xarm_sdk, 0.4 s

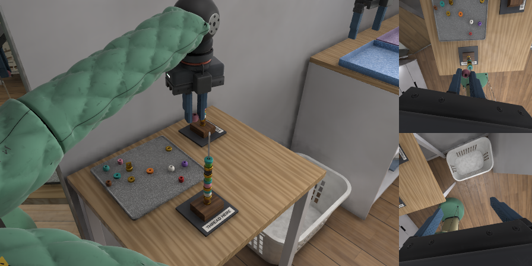R 594 -441 363, 0 0 -100, 0 -100 0, 110. L 606 160 298, 0 1 -100, -21 -98 -1, 19. Base. Camera 106 528 712, 64 -49 -60, -60 -80 1
right.set_servo_cartesian([594.1, -440.9, 363.0, -179.9, 0.1, -0.1])
right.set_gripper_position(850)
left.set_servo_cartesian([606.5, 160.5, 297.8, -179.7, -0.1, -12.0])
left.set_gripper_position(145)
base.move(0.0, 0.0, 0.0)

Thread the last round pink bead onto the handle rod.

right.set_servo_cartesian([594.4, -440.6, 362.9, -179.8, 0.1, -0.1])
left.set_servo_cartesian([575.7, 143.8, 286.0, -179.9, 0.2, -12.0])
left.set_gripper_position(130)
